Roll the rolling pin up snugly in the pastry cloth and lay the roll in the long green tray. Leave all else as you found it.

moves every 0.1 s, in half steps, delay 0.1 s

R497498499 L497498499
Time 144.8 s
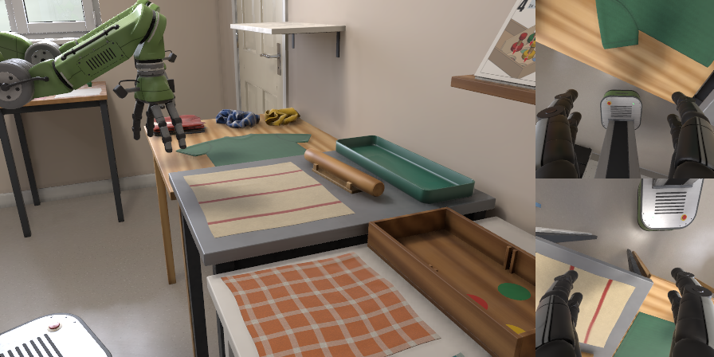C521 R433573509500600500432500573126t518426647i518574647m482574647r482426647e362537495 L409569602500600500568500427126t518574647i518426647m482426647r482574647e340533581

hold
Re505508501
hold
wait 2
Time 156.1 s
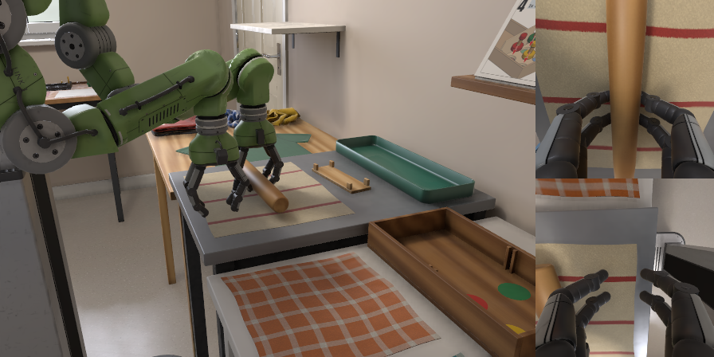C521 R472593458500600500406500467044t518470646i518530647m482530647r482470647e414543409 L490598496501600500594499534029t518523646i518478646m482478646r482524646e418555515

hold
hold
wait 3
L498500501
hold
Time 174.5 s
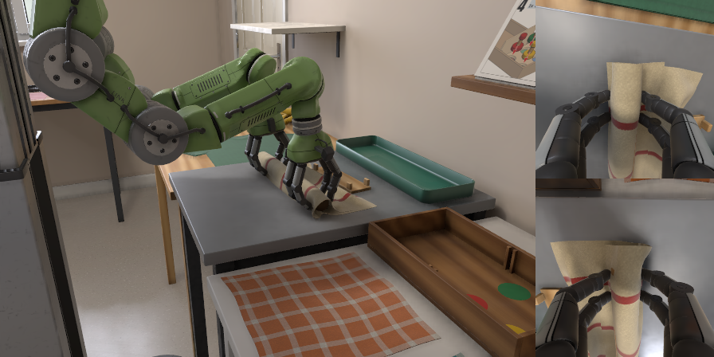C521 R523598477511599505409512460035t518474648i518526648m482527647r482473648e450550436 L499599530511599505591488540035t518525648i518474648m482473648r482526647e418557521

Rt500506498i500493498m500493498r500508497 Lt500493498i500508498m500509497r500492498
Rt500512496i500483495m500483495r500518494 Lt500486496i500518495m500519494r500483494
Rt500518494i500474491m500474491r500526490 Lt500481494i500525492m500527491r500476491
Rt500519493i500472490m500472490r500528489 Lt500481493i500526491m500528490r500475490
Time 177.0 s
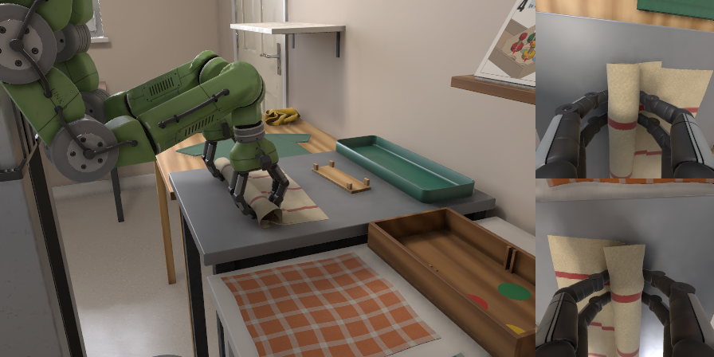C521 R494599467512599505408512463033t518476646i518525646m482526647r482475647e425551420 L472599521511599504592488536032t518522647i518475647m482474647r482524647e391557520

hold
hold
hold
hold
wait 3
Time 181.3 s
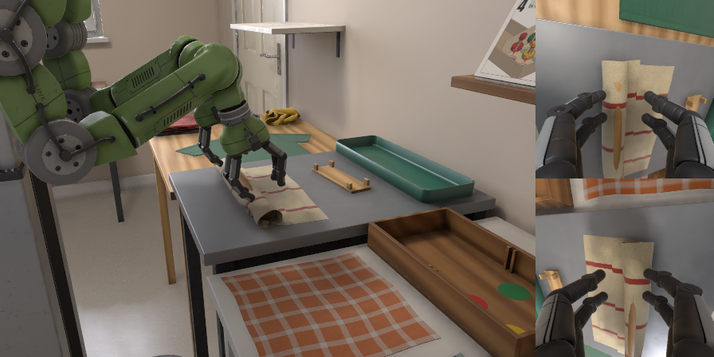C521 R495587467529595512412531465052t518466647i518534647m482534646r482466647e418549414 L473587521529595511588469535052t518534647i518466647m482466646r482534646e384556521

R504506500504502488500t500513500i500488500m500488500r500512500 L504504500504502488500t500488500i500512500m500512500r500488500
R505508501506502483500t500513500i500488500m500488500r500512500 L509506499507502484500t500488500i500512500m500512500r500488500
R504506502506500483500t500511500i500488500m500488500r500512500 L509508499507500484500t500489500i500512500m500512500r500488500
R504508502505500485500t500506500i500495500m500495500r500505500 L509508499507500484500t500497499i500504499m500504499r500496499
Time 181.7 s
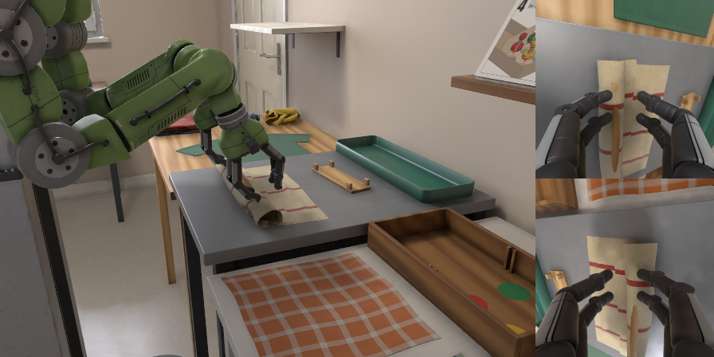C521 R496588467536592514414538467029t518478647i518523647m482524646r482477647e416550411 L474588522535592514586462533030t518522647i518477647m482477647r482524647e381556522

R505510501506502487500t500503500i500495500m500495500r500505500 L509508499505502485500t500492497i500512496m500512496r500488496
R509512504504502491500t500503499i500496499m500497499r500504499 L511510503503502489500t500498500i500503500m500503500r500497500
R515512505501500495500t500507498i500491497m500492498r500509497 L515512505501500495500t500495499i500507498m500507498r500493498
R527510510502500492500t500500499i500499500m500499501r500501500 L527510510503500493500t500502502i500497502m500497502r500503502
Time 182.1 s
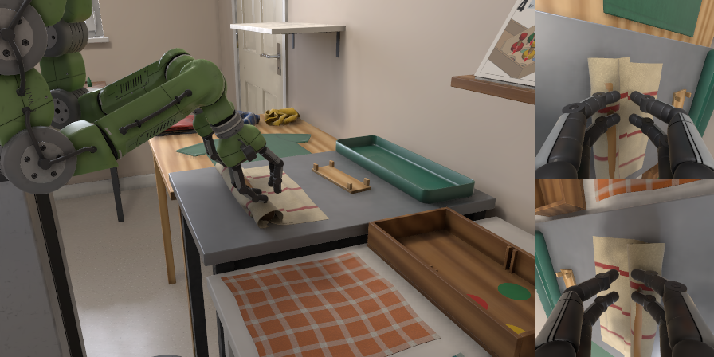C521 R497590468544589516417547469016t518485647i518517647m482517646r482483647e413550408 L476590522543588517583453531013t518515645i518486645m482486645r482514645e376556524

R536506513505500485500t500498501 L536506513506500487500t500498499i500503499m500503499r500497499
R536502513509500476500i500505502 L537500515509500476500t500493497i500510496m500510496r500490496
R532502511511500468500m500505502 L531500512511500468500t500501501i500497502m500496502r500502501
R528504509513500464500i500504501m500507502 L528498511513500464500i500493504m500492504
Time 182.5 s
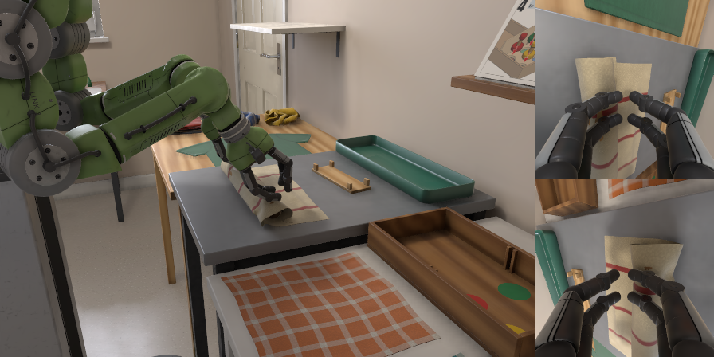C521 R504590471553583520423556471011t518486647i518512646m482511645r482486646e414552409 L483591524552583521578444529004t518511645i518491644m482492643r482510644e377557523

R528504509513500464500i500506502 L529498510513500464500i500492503m500489505
R533508513510500473500m500508503 L535502512511500472500m500491503
R539512514506500483500i500507502m500508503 L541504515508502481500i500497501m500493502
R544512515m500508502 L544506518i500499500m500494501
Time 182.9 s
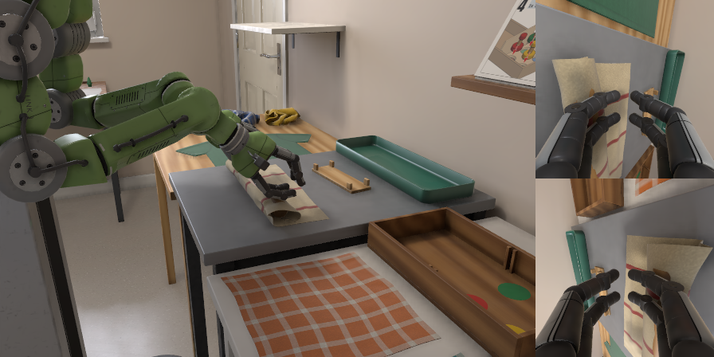C521 R511589473570567526437574476011t518485647i518513646m482512646r482485647e411553405 L490590527569567527563426524013t518515647i518485646m482486647r482515646e372556526

R544512515 L544508518501500497500
R541500515i500504501 L538502517
R531490512500500500500i500501500 L532492514500500500500
R508486502496500509500i500499500m500502500 L508482505498500508500m500499500
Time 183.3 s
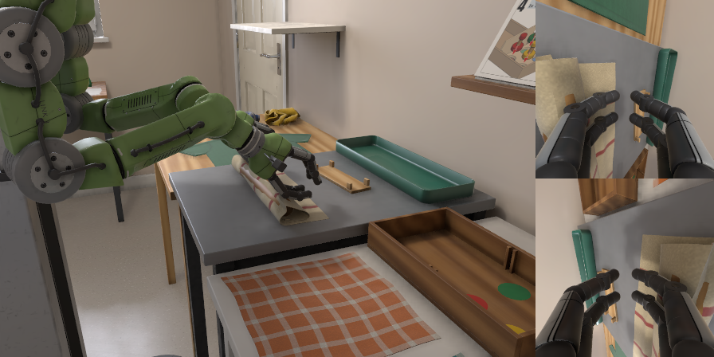C521 R519590476572565527440576477016t518485647i518518647m482518648r482485647e415555411 L498590530571564527560424523014t518515647i518485646m482483648r482515646e378559522

R484482493492500519500i500497499m500498499 L483480494493500520500m500503499
R467482487489500528500i500497499m500496499 L464484487490500529500m500504498
R457488483487500533500m500496499 L457490483487500533500i500501500m500504499
R455492483487500536500m500497499 L455494483487500536500
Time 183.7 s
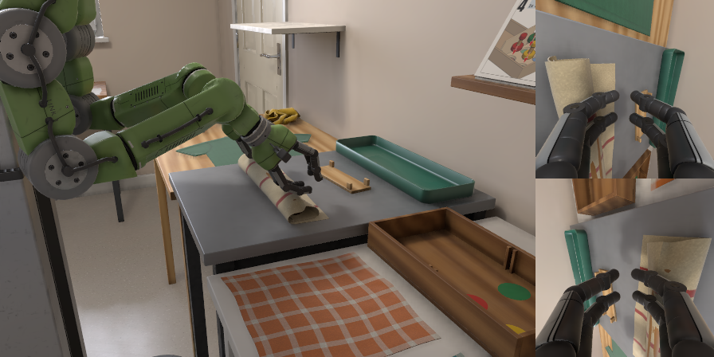C521 R518587476563574523431567474015t518485647i518516647m482518647r482485647e419555414 L497587530563574524569432526015t518515647i518484647m482483647r482515646e383559521

R457494486488500535500i500499500 L457494483487500536500
R472496491491500524500 L474496488491500524500
L490498494
hold
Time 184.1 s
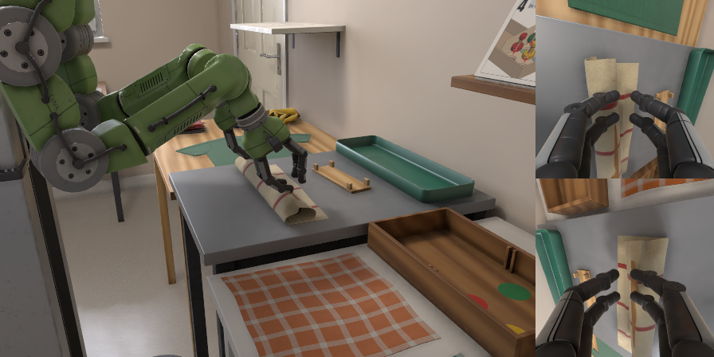C521 R509587473546587517418549469014t518485647i518515647m482515647r482485647e422553417 L489587526546587517582451530014t518515647i518485646m482485647r482515646e388559520

hold
hold
hold
hold
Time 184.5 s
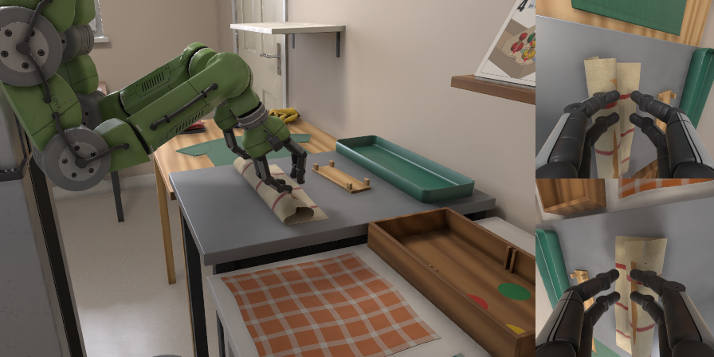C521 R509587473545588517418548469014t518485647i518515647m482515647r482485647e422553417 L489587526545588517582452531014t518515647i518485646m482485647r482515646e389559520

hold
R511512503499496503500 L503512501499494503500
R520522507500492504500 L508522502498490504500
R527522510 L516522504
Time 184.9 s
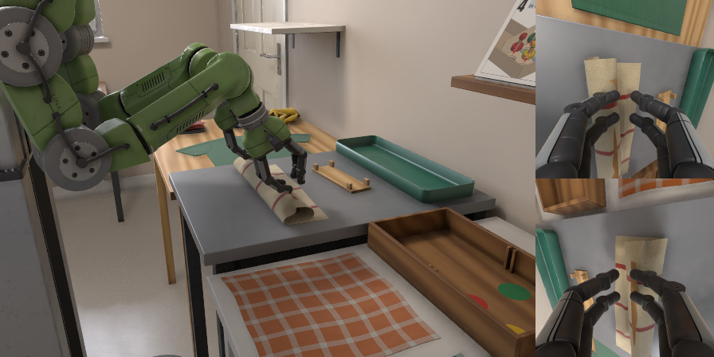C521 R510587473544588517418547468014t518485647i518515647m482515647r482485647e423553418 L489587526544588518582453532014t518515647i518485646m482485647r482515646e389559520

R527516510500496500500 L524516509
R529508513504498491500 L528510511502500492500
R532504514508500481500 L530506515507500484500i500497501
R529502513510502473500 L528504516511500475500m500497501
